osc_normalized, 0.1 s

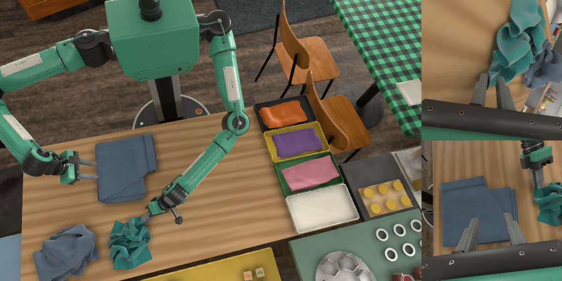R 501 -343 240, 0 57 -82, 100 -1 0, 42. L 683 -207 27, 19 -73 -66, 17 -64 75, 16. Base. Camera 933 -31 1293, -39 13 -91, 25 97 3

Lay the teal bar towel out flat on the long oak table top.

[0.000, 0.000, 0.000, 0.000, 0.000, 0.000, 0.23, 0.000, 0.000, 0.000, 0.000, 0.000, 0.000, 0.77, 0.000, 0.000, 0.000]
